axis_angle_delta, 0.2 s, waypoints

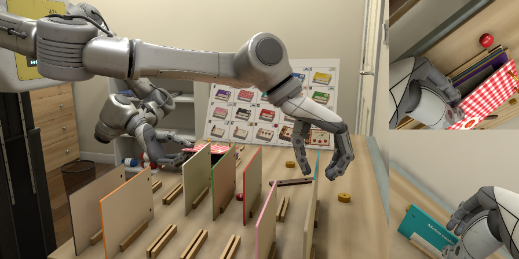R 892 -159 953, 0 0 -100, 100 8 0, 24, tips 15 31 134, 25 71 136, 7 71 135, -12 72 131. L 560 12 909, 100 0 4, -4 6 100, 0, tips 17 -42 134, 25 -57 135, 6 -55 135, -11 -53 132. Base. Camera 912 -821 1198, -36 90 -25, 93 36 -4

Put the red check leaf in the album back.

right position: 0.0 0.0 0.0; gripper: 1.5; thumb: 0.1 0.5 0.0; index: 0.0 -0.6 0.0; middle: 0.0 -0.4 0.0; ring: 0.1 -0.4 0.0
left position: 0.0 0.0 0.0; rotation: 0.01 0.99 -0.13 0.3; gripper: 0.0; thumb: -0.1 -0.1 0.0; index: 0.1 0.1 0.0; ring: 0.0 0.0 0.0
base: 0.0 0.0 0.0
